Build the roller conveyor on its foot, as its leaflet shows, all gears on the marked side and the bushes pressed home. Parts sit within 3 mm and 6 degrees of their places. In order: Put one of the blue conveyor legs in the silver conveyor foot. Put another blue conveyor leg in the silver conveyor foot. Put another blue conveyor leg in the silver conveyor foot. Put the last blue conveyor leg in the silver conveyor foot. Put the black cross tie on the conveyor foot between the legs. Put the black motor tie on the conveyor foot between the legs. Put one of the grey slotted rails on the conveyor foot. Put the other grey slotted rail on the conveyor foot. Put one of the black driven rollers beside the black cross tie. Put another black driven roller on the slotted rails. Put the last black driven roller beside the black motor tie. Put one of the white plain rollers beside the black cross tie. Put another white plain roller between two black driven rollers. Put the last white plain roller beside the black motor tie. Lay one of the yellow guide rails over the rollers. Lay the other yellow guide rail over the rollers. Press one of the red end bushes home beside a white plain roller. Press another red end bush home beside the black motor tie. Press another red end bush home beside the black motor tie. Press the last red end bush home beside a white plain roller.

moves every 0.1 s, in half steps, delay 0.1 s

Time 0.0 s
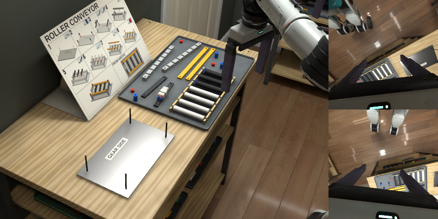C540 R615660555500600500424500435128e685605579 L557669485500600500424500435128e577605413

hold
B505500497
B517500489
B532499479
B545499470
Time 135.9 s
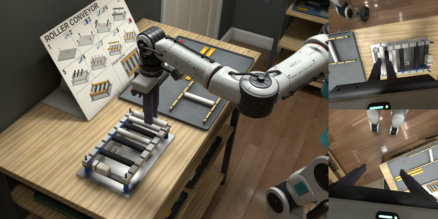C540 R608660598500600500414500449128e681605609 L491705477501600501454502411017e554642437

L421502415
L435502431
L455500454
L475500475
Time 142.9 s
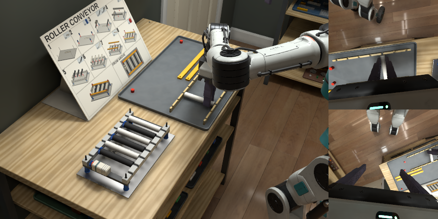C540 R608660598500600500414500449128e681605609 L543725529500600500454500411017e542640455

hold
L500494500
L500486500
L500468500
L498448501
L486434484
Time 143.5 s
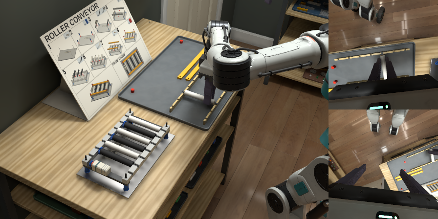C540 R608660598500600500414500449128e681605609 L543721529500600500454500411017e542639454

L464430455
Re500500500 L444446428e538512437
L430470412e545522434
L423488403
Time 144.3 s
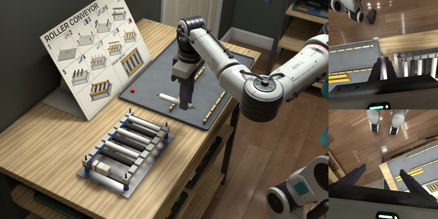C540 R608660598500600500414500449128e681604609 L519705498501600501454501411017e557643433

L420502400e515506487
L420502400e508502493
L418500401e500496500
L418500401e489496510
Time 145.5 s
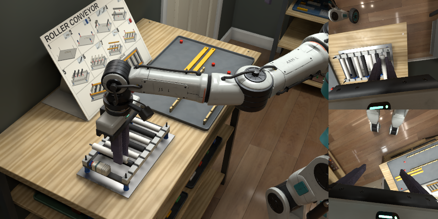C540 R608660598500600500414500449128e681604609 L476706443501600501454501411017e551641440

hold
hold
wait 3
L501514502
L501526502
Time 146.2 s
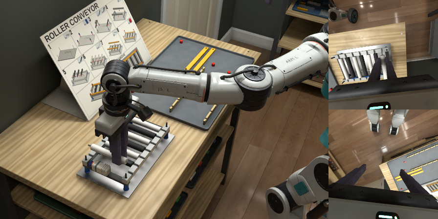C540 R608660598500600500414500449128e681604609 L476706443500600500454500411017e551641440

L500532500
L498530501
L500524500
L500518500
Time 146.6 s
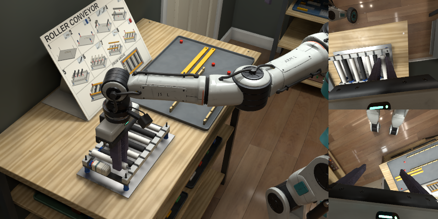C540 R608660598500600500414500449128e681604609 L476712443500600500454500411017e551641440

L500516500
L500516500
L500510500
hold
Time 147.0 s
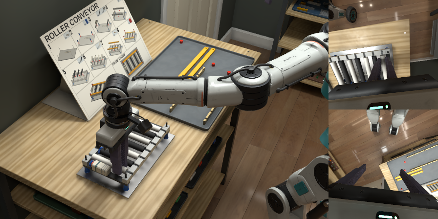C540 R608660598500600500414500449128e681604609 L476716443500600500454500411017e550641441

hold
L500500500500500500510
L500500500500500500504
hold
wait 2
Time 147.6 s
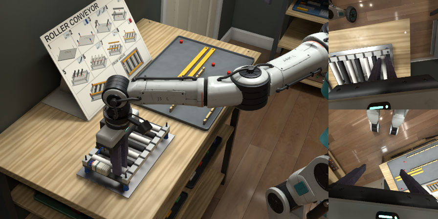C540 R608660598500600500414500449128e681604609 L476717443500600500454500411021e550641441

hold
L500498500
L500486500
L502470506
L513456532500502500500
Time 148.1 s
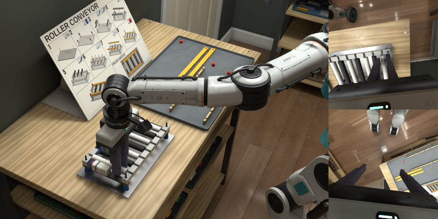C540 R608660598500600500414500449128e681604609 L476715443500600500454500411021e551641440

L525452563498508501500
L536468589498518501500e517510482
L543488608500530500500
L546500618500540500500
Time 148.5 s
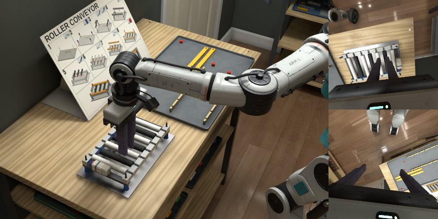C540 R608660598500600500414500449128e681605609 L481706456499600499447499415021e554642437

L548502619500546500500
L548500619500550500500
L547502619499550498500
L547502619500548500500
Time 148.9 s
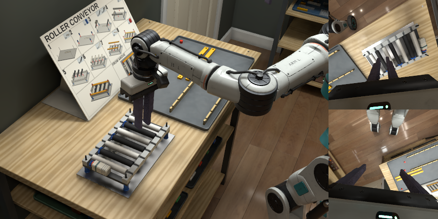C540 R608660598500600500414500449128e681605609 L491706481497600498422497437021e553641438

L546502618500548500500
L548504617500548500500
L546506618500548500500
L546506618501548502500
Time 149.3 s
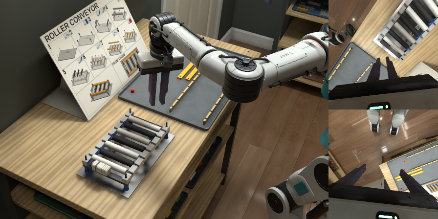C540 R608660598500600500414500449128e681605609 L501707507496600498405496469021e546639447

L546504618503548501500
Re500498500 L546504618503548501500e470484575
L545508616501548502500
L544506618501548502500
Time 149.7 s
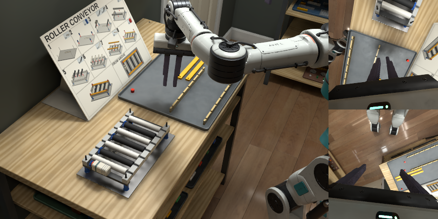C540 R608660598500600500414500449128e681604609 L511708534495600500400495506021e539637463

L546508618503546501500
L546510618503540501500
L545514614503532501500
L542518606503518501500e504496600
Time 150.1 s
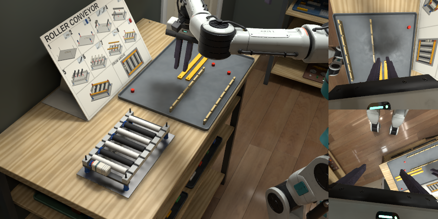C540 R608660598500600500414500449128e681604609 L521710560494600502408494540021e535635484

L538524593502506499500
L525522568
L515520537
L505512515503500501500
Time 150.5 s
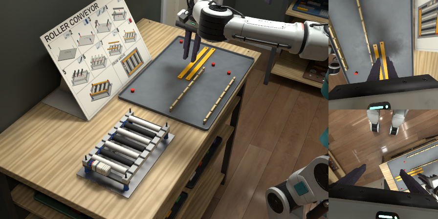C540 R608660598500600500414500449128e681604609 L529715580494600503412494547021e536635504

L501504504
hold
hold
hold
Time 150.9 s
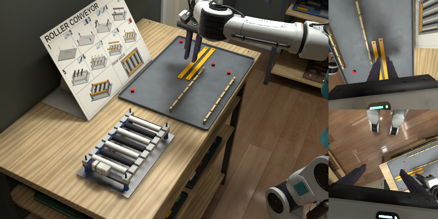C540 R608660598500600500414500449128e681604609 L530716582494600504412493547021e537636505

hold
hold
L503500503497500497479
L509502508495500491500
L515504512490500484500
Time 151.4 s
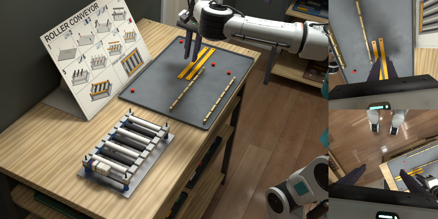C540 R608660598500600500414500449128e681604609 L530716582496600502412495547021e537636506

L518504515489500479500
L520506516485500475500
L522506516485500473500
L526510521487500475500
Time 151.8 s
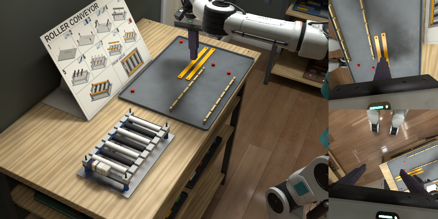C540 R608660598500600500414500449128e681604609 L534717585513599492413515547000e540639516

L525516523489500480500
L516526518494500489500
L507532508
L501526502
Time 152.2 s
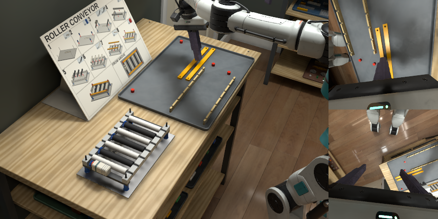C540 R608660598500600500414500449128e681604609 L539722589526596486416529546000e547645529

L498514501
L494506502
L491502503
L491500505
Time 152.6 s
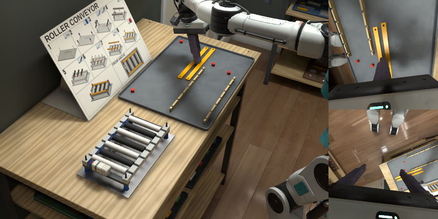C540 R608660598500600500414500449128e681604609 L538724590525596486416529546000e547646530

L491502505
L493502504
L496500501
L498488501
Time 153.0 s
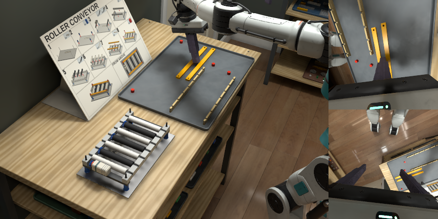C540 R608660598500600500414500449128e681604609 L537724591526596486416529546000e549646532

L498476501
L498478501
hold
hold
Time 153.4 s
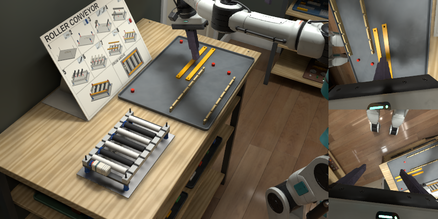C540 R608660598500600500414500449128e681604609 L536720591525596487416528546000e548645531

hold
L492488490505500509527e477478470
L483478480508500518500
L477482476512500523500
L478492478515500527500
